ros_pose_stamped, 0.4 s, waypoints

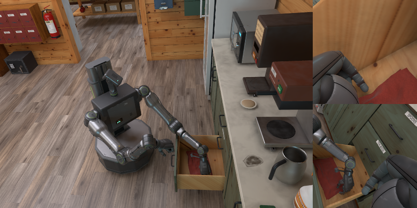R 720 -4 663, 10 7 -99, 8 99 8, 17, tips 18 31 148, 18 80 149, 8 52 89, -12 48 78, -25 47 71. L 802 283 172, -4 3 -100, -80 60 5, 13, tips 18 -33 148, 18 -77 149, 8 -52 88, -12 -47 78, -26 -46 71. Camera 1554 -623 1947, -64 44 -63, 63 77 -10
right_pose: {position: {x: 0.7200, y: -0.0037, z: 0.6630}, orientation: {x: 0.043, y: 0.997, z: 0.038, w: 0.049}}
right_gripper: {position: 0.0170}
right_thumb: {thumb_x: 0.0181, thumb_y: 0.0312, thumb_z: 0.1477}
right_index: {index_x: 0.0182, index_y: 0.0800, index_z: 0.1490}
right_middle: {middle_x: 0.0077, middle_y: 0.0519, middle_z: 0.0889}
right_ring: {ring_x: -0.0116, ring_y: 0.0475, ring_z: 0.0784}
right_little: {little_x: -0.0250, little_y: 0.0467, little_z: 0.0712}
left_pose: {position: {x: 0.8019, y: 0.2827, z: 0.1722}, orientation: {x: 0.447, y: -0.894, z: -0.022, w: 0.010}}
left_gripper: {position: 0.0135}
left_thumb: {thumb_x: 0.0182, thumb_y: -0.0332, thumb_z: 0.1477}
left_index: {index_x: 0.0181, index_y: -0.0769, index_z: 0.1492}
left_middle: {middle_x: 0.0078, middle_y: -0.0520, middle_z: 0.0881}
left_ring: {ring_x: -0.0122, ring_y: -0.0474, ring_z: 0.0784}
left_little: {little_x: -0.0256, little_y: -0.0464, little_z: 0.0711}

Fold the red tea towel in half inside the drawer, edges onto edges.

right_pose: {position: {x: 0.7202, y: -0.0035, z: 0.6629}, orientation: {x: 0.043, y: 0.997, z: 0.038, w: 0.049}}
right_gripper: {position: 0.0174}
right_thumb: {thumb_x: 0.0182, thumb_y: 0.0313, thumb_z: 0.1478}
right_index: {index_x: 0.0180, index_y: 0.0807, index_z: 0.1487}
right_middle: {middle_x: 0.0076, middle_y: 0.0519, middle_z: 0.0889}
right_ring: {ring_x: -0.0116, ring_y: 0.0472, ring_z: 0.0776}
right_little: {little_x: -0.0247, little_y: 0.0468, little_z: 0.0714}
left_pose: {position: {x: 0.7893, y: 0.2889, z: 0.1628}, orientation: {x: 0.447, y: -0.895, z: 0.008, w: -0.001}}
left_gripper: {position: 0.0007}
left_thumb: {thumb_x: 0.0181, thumb_y: -0.0389, thumb_z: 0.1465}
left_index: {index_x: 0.0186, index_y: -0.0700, index_z: 0.1479}
left_middle: {middle_x: 0.0072, middle_y: -0.0520, middle_z: 0.0861}
left_ring: {ring_x: -0.0122, ring_y: -0.0481, ring_z: 0.0769}
left_little: {little_x: -0.0248, little_y: -0.0470, little_z: 0.0695}
